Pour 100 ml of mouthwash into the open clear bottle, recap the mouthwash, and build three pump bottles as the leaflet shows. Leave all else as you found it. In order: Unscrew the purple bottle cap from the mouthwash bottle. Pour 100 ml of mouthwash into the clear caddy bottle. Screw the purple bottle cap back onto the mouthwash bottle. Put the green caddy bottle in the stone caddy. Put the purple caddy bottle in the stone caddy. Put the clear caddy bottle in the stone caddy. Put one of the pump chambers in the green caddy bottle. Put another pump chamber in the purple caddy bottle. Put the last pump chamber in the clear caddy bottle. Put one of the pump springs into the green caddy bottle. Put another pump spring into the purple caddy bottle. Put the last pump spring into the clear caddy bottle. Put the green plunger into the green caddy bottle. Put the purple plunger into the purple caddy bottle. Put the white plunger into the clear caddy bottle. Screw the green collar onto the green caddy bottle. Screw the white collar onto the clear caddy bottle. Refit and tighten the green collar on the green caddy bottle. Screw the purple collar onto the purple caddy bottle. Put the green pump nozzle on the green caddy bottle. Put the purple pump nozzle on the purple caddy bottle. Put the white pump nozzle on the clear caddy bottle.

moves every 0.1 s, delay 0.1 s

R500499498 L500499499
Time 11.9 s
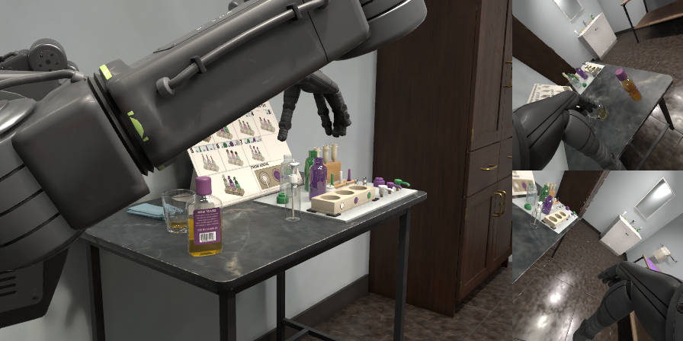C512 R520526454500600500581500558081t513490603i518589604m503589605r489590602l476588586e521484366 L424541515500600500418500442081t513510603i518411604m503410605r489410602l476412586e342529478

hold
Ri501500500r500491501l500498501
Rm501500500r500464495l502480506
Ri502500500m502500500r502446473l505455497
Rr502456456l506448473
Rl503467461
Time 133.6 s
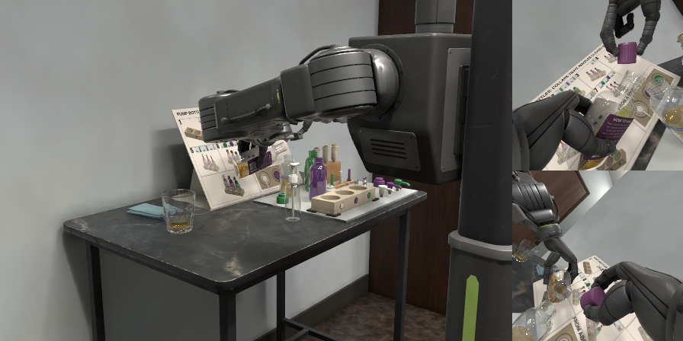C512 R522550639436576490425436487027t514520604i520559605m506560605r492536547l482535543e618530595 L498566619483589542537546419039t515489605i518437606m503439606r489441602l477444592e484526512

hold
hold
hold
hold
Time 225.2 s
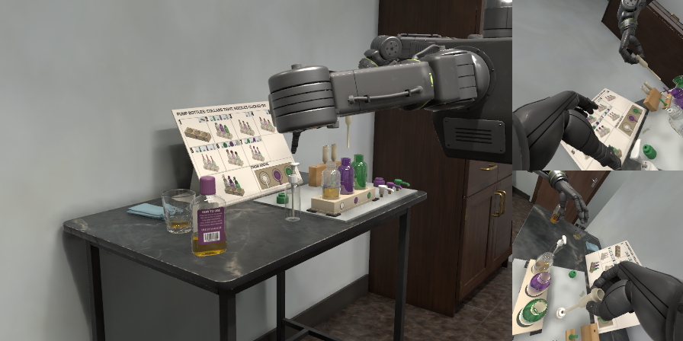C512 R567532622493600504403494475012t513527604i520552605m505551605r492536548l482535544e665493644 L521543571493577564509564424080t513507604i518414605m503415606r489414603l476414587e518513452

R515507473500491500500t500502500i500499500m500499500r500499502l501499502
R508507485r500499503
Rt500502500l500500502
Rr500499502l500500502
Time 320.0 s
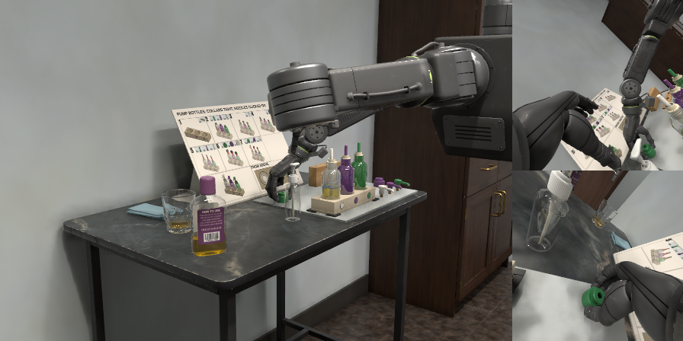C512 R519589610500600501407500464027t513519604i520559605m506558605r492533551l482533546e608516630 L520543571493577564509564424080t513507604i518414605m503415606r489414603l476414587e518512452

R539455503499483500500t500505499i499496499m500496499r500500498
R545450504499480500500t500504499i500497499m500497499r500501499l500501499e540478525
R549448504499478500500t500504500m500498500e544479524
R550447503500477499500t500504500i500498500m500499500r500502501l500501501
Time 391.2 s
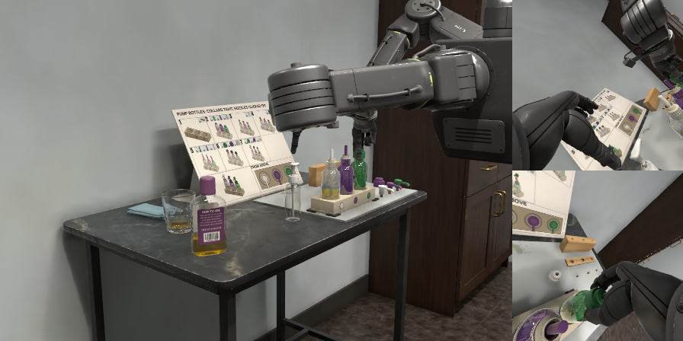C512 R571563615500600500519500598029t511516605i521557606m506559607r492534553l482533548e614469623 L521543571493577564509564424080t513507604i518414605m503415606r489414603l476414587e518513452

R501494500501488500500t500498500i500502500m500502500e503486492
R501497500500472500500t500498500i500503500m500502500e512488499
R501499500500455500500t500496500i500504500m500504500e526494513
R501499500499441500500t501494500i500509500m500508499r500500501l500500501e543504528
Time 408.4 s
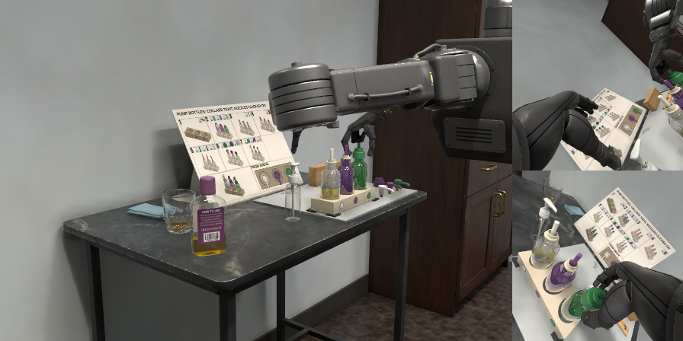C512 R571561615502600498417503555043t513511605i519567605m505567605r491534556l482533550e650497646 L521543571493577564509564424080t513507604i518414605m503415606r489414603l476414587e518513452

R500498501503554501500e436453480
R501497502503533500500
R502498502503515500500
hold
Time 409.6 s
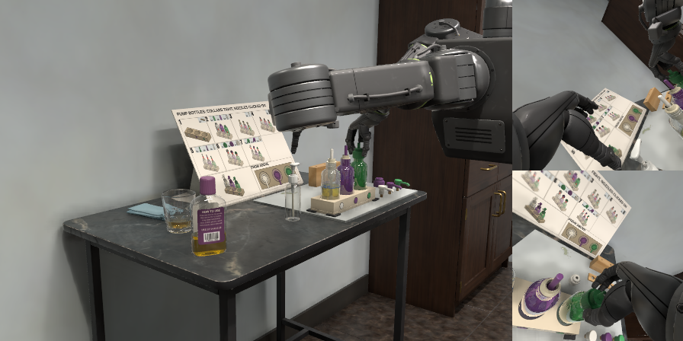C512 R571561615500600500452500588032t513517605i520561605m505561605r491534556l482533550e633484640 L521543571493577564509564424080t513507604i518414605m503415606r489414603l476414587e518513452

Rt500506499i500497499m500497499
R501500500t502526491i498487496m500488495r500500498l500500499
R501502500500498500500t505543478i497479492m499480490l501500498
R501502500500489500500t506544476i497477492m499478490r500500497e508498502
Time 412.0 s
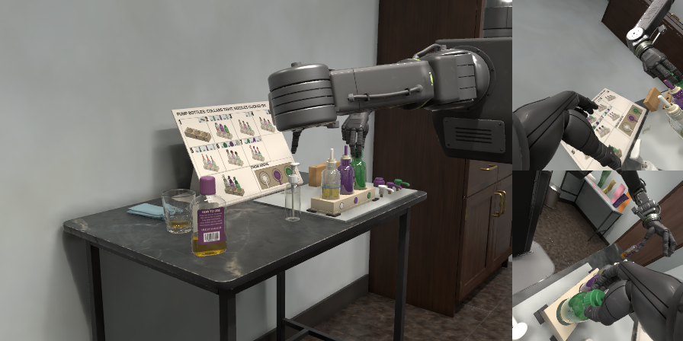C512 R571561615500600500456500410027t512519605i520557605m505560605r492536547l482535543e650503646 L521543571493577564509564424080t513507604i518414605m503415606r489414603l476414587e518513452

R501497500r500499504l501498504
R501495500t501507499i499497500m500495499r500499504
R501495499t501512497i499495499m500493498r500500501l500500501
R500496497t501516496i499493498m500491497r500501498l500501498
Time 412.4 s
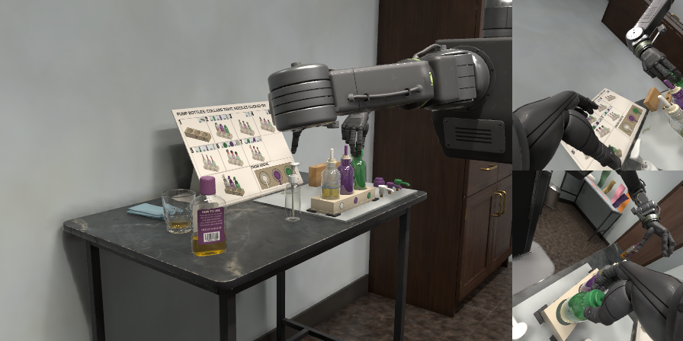C512 R571560615500600500456500410026t513519605i520556605m505560605r492534552l482533547e650502646 L521543571493577564509564424080t513507604i518414605m503415606r489414603l476414587e518513452

R499497494t501514497i499495499r500500498l500500498
R500498494t501512497r500500498l500500498
R504499496t500511498m500493498r500500498l500500498
R507500499t500510498i500496499
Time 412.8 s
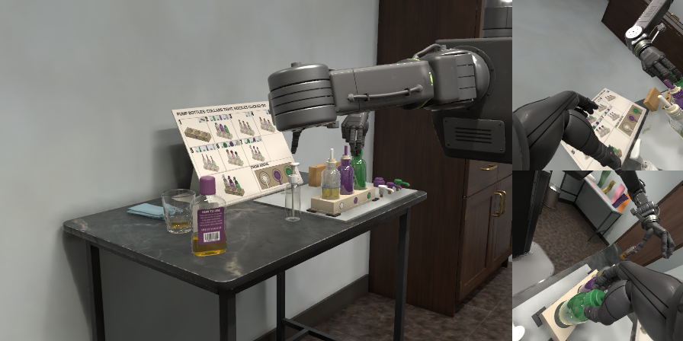C512 R570559614500600500456501410026t513520604i520556605m505560605r492535549l482534544e650502646 L521543571493577564509564424080t513507604i518414605m503415606r489414603l476414587e518513452

R508500504t500509498i500497499m500494498l500501499
R505500507t500507499i500498500m500495499r499501499
R501500508t500506499i500499500m500496499r499501500l500500501
R496500507t500505499r500500501
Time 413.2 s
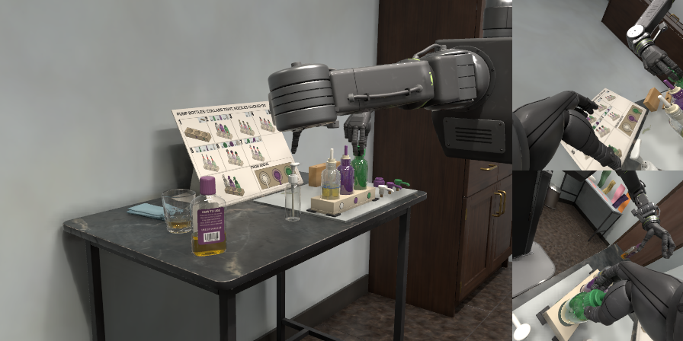C512 R572560615500600500456500410026t513519605i520556605m505560606r491536548l482535543e652503646 L521543571493577564509564424080t513507604i518414605m503415606r489414603l476414587e518513452

R493500504r500499502l500499502
R492500499t500504499r500499502e489496499
R493499495i499500500m500497499r500500502l501499502e490495499
R497499492t500503500r500500502e495498500
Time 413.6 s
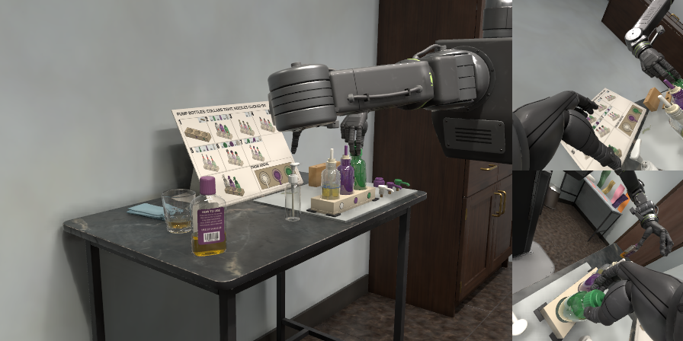C512 R569560616500600500456500410027t513519605i520556605m505560606r491535550l482534545e649502646 L521543571493577564509564424080t513507604i518414605m503415606r489414603l476414587e518513452

R501499491t500506499i500499499m500496498e498499500
R505500494t501509498i500497499m500494498r500500499
R506501500t501510498l500501499
R505501503t501512498i499496499m500493498r500500498
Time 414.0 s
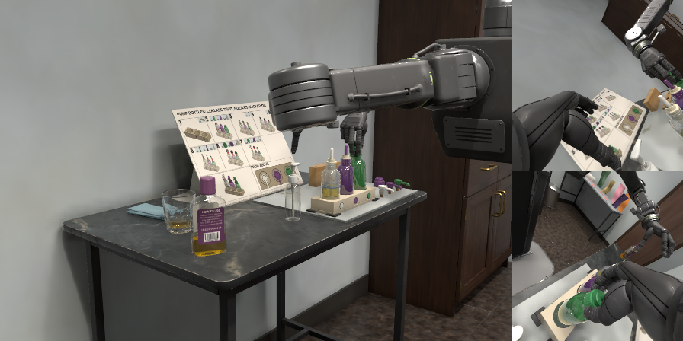C512 R570560614500600500456501410026t513519604i520556605m505560605r492535551l482533546e650502646 L521543571493577564509564424080t513507604i518414605m503415606r489414603l476414587e518512452

Rt501517496i499493499m499490497r500501498l500500498
Ri499493498l500500498
Rt501515496i499494498m500491497r500501498
Rt500511498i500496499m500493498l500501499
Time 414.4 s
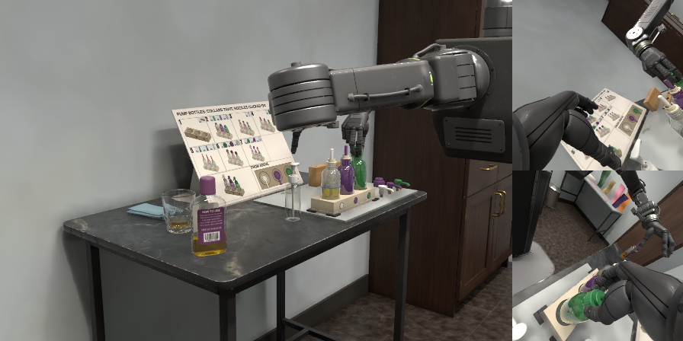C512 R571560615500600500456500410025t513520605i520555605m505560605r492536548l482534544e650502646 L521543571493577564509564424080t513507604i518414605m503415606r489414603l476414587e518512452

Rt500508498i500498499m500494498
Ri500498500
R501501500
R501503500t500511498i499497500m500493498
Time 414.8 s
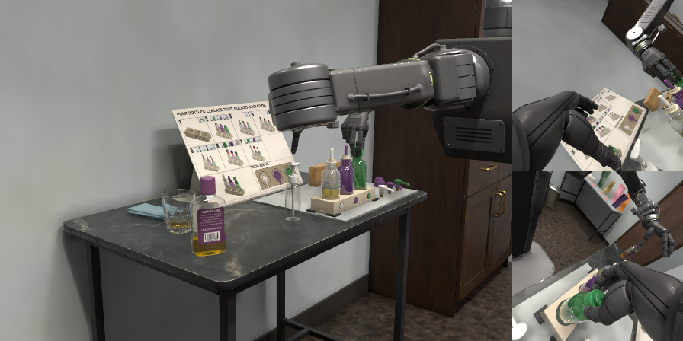C512 R571560615500600500456500410026t513519604i520556605m505560605r492536548l482535543e650502646 L521543571493577564509564424080t513507604i518414605m503415606r489414603l476414587e518512452

R501504500t500515496i499494498m500491497
R501505500500503500500
R501503499500512500500t500513497i499495499
R501503500500524500500i499496499
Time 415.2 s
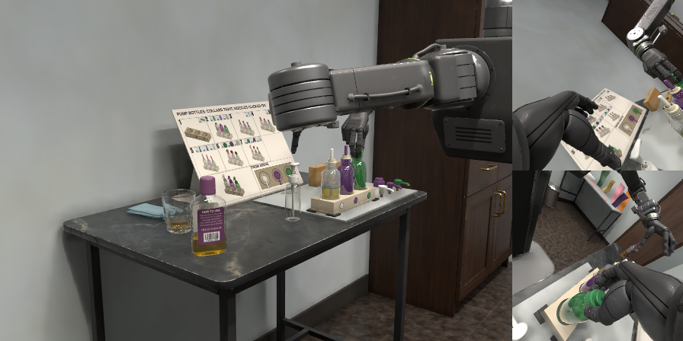C512 R571561615500600500452500412025t513520604i520555605m505559605r492536548l482535543e651503646 L521543571493577564509564424080t513507604i518414605m503415606r489414603l476414587e518512452

R501503500500541500500t501518496i499494499m500490497e523489499
R500503501500554500500t501518495m500489497
R501502500500561501500m500490497r500501499
R500503499500561501500t506514497i499499500m499492498e515491498
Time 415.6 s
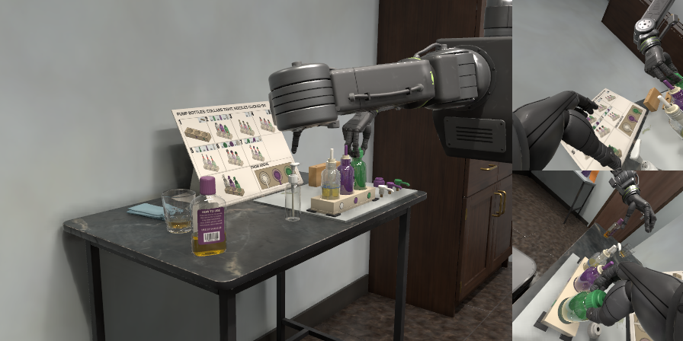C512 R571562615502600501415502447024t506520604i520553604m506560605r492536548l482535543e658498646 L521543571493577564509564424080t513507604i518414605m503415606r489414603l476414587e518512452

R500503499499563502500t510511498i500501500m499493498l500500499
R499501500500566502500t507505500i500501500m499494499
R499499501500569503500t503503500i500502501m499495500r500499501l500500501
R499499501501570503500t500502500r500499502
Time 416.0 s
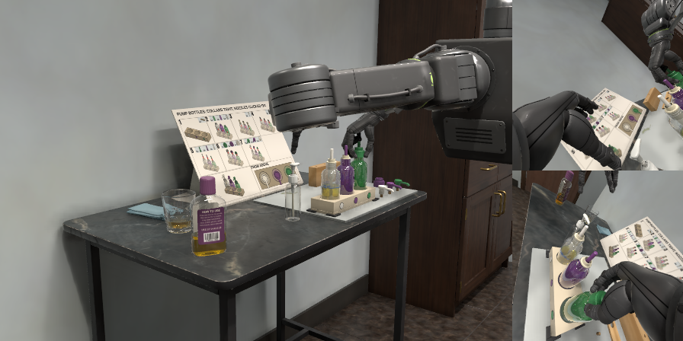C512 R571563615503600500401504514021t515522604i520553605m505559605r492537547l482535543e658499646 L521543571493577564509564424080t513507604i518414605m503415606r489414603l476414587e518513452

R499498501501570503500t498502499m500496499r500498503l501499502e448493498
R499499500502570502500i500501500r500499503l501499502e430467489
R499499499502570501500m500498500r500499503l500499503e416437473
R500498500503570501500t499503500r500499503e413425457
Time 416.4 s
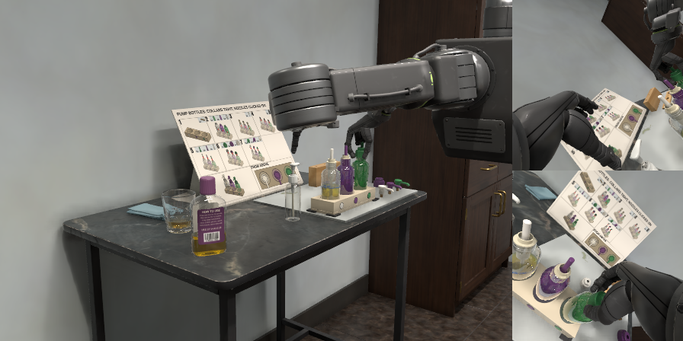C512 R570563615501600497438503578024t514520604i520554605m506559605r492535550l482534546e639492643 L521543572493577564509564424080t513507604i518414605m503415606r489414603l476414587e518513452

R502497502504570500500e419429446
R503497503504569499500r500500502l500500501e429442440
R503497503503554499500r500500502l501500501e450461452
hold
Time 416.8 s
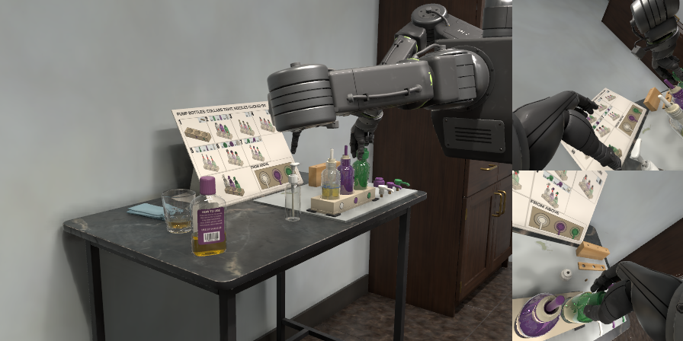C512 R571563615500600499506501600024t514521605i520555605m505559606r492534553l482533547e617472627 L520543571493577564509564424080t513507604i518414605m503415606r489414603l476414587e518512452

hold
R502499500501505500500l500500501
R502499500
hold
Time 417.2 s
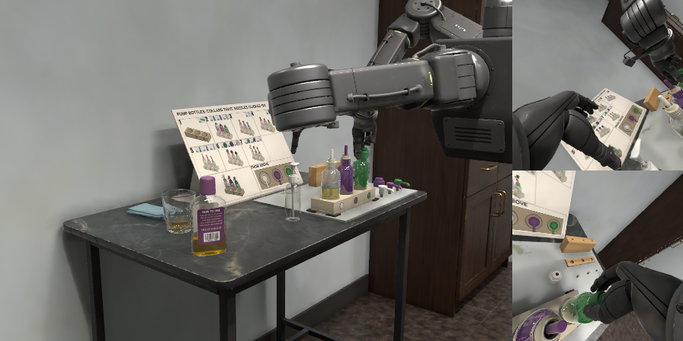C512 R571563615500600500519500598024t514521605i520555605m505559606r492534553l482533548e614470623 L521543571493577564509564424080t513507604i518414605m503415606r489414603l476414587e518512452

hold
R501496500t500501500m500498499e499495496
R501494500500499500500t500501500m500499500e500490493
R501494500500493500500t500499500i500501500m500501500e501486490
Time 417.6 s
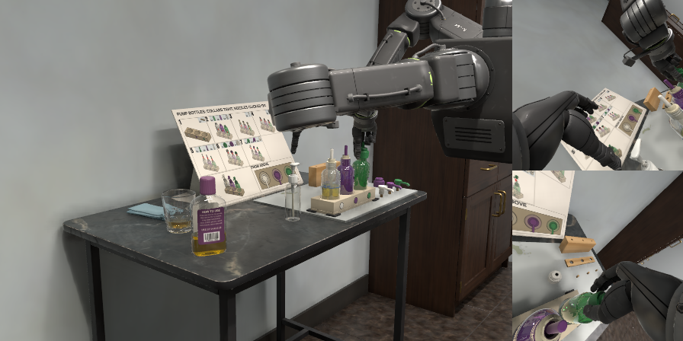C512 R571562615500600500519500598024t514520605i520555605m505559606r492534553l482533549e614469622 L521543571493577564509564424080t513507604i518414605m503415606r489414603l476414587e518512452

R502496500500485500500t500498500i500502500m500502500e505487494
R502497500500467500500t499497500i500503500m500503500e517490504
R501499500500450499500t500497500i500503500m500503500
R501500500500437499500t499494499i500508500m500506499r500500501e547509533
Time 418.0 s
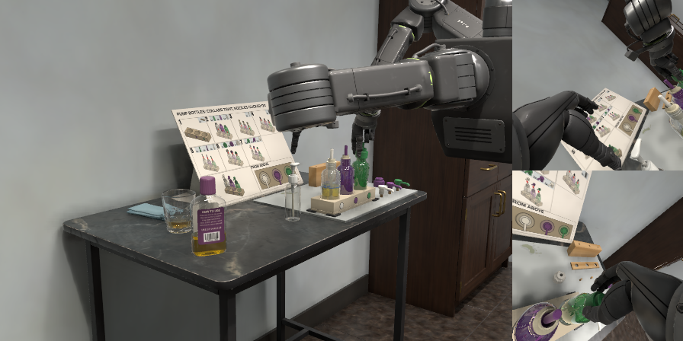C512 R570561615500600500489500599030t514518605i520558605m505562606r492534553l482533549e618465623 L520543571493577564509564424080t513507604i518414605m503415606r489414603l476414587e518512452

R501500499499432500500t499493499i500509500m500506499l500500501e565530549
R502499499499430500500t499495500r500500501e579549555
R502499500500430501500i500504500m500502500r500500501e584559549
R502499501500429502500e583561537
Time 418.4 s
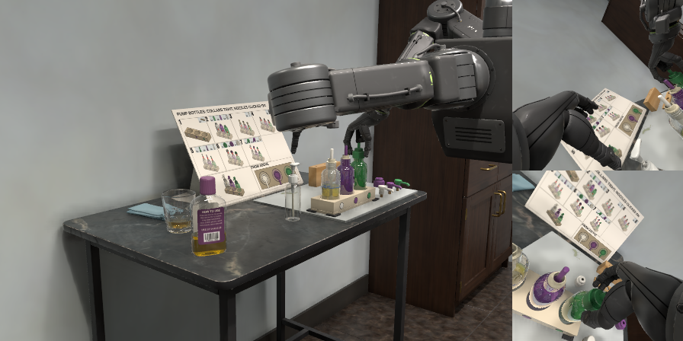C512 R570561615502600499424503565043t513511605i520566605m505568606r492534555l482533550e639476638 L521543571493577564509564424080t513507604i518414605m503415606r489414603l476414587e518512452

R503500501500430502500e569554523
R502499502500433502500m500499500e552541513
R501499502500438502500
R500498502499441503500e515523504
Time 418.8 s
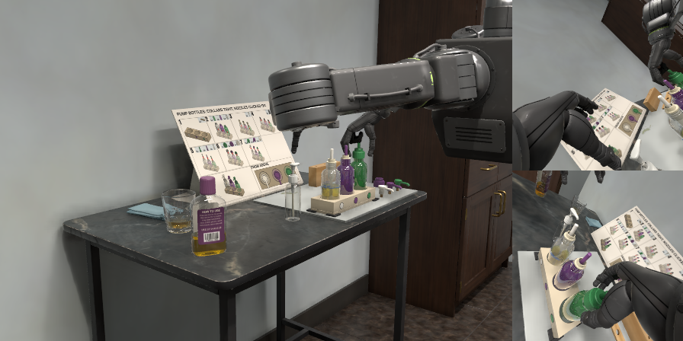C512 R571561615504600501400504495044t513511605i520567605m505567606r492534555l482533550e657490644 L521543571493577564509564424080t513507604i518414605m503415606r489414603l476414587e518512452

R498498501498442503500e504529505
R499498500498441502500
R500498500497437502500
R500498498497438501500
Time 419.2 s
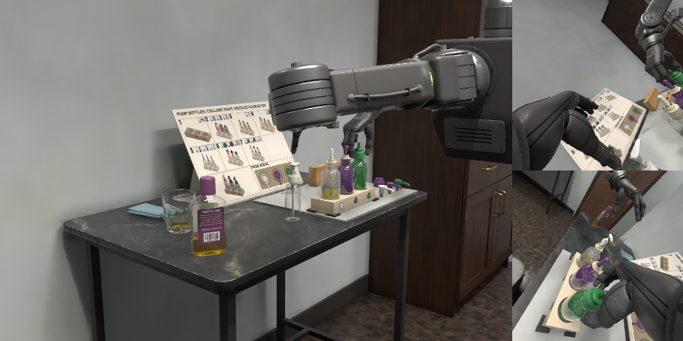C512 R571561616502600502424503435043t513511605i520567605m505567606r492534555l482533550e656498646 L521543571493577564509564424080t513507604i518414605m503415606r489414603l476414587e518513452

R500498497497454502500
R500498497
hold
hold
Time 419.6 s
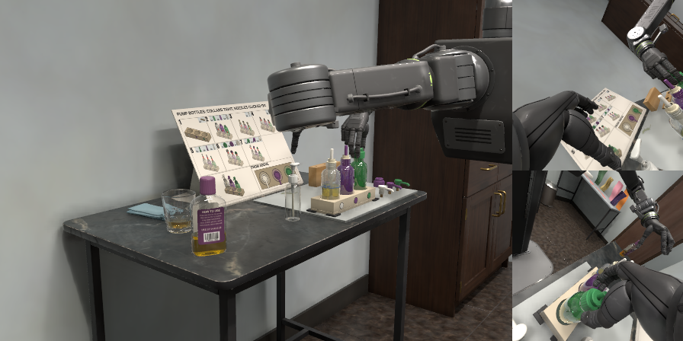C512 R570561615500600500455500411043t513511605i520567605m505567606r492534555l482533550e651503646 L521543571493577564509564424080t513507604i518414605m503415606r489414603l476414587e518513452

R501499499500499500500
hold
Rt499501500m500499500
R501500500t499506500i500494500m500494500
